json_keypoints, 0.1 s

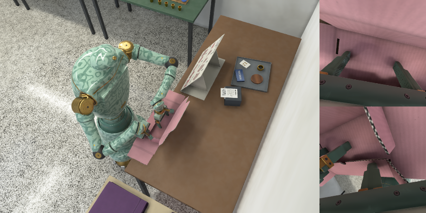R 401 -91 45, 0 40 -92, -2 -92 -40, 0. L 453 41 16, 16 0 -99, 1 -100 0, 100. Base. Camera 984 -718 1715, -31 42 -85, 87 48 -7
{"right": {"points": [400.4, -139.3, 155.5, 401.1, -82.3, 49.4, 400.6, -100.7, 41.5]}, "left": {"points": [433.8, 40.7, 134.6, 453.5, -19.2, 16.1, 452.0, 101.0, 16.1]}, "base": [0.0, 0.0, 0.000]}

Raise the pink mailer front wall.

{"right": {"points": [401.8, -140.3, 156.9, 402.9, -75.4, 54.5, 402.0, -107.4, 40.2]}, "left": {"points": [437.7, 41.0, 132.2, 457.0, -18.9, 13.6, 455.3, 101.4, 13.6]}, "base": [0.7, 0.1, 0.001]}
